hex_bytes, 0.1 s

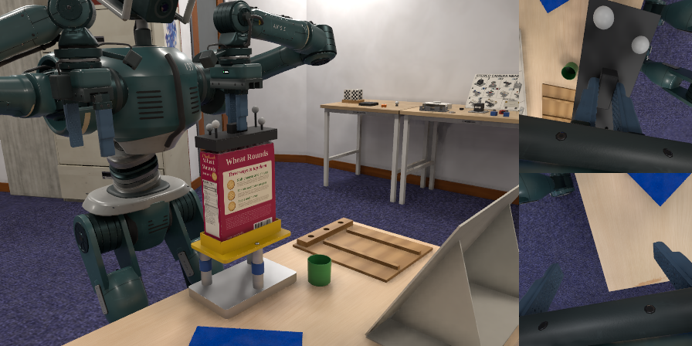R -282 132 701, 0 100 0, 70 0 -72, 110. L -50 134 895, 0 100 0, -69 0 72, 17. Base. Camera 1249, -1 26 97, 100 3 0

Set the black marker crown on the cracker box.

8008008008008008000007FF7FE819800800800E71800800800
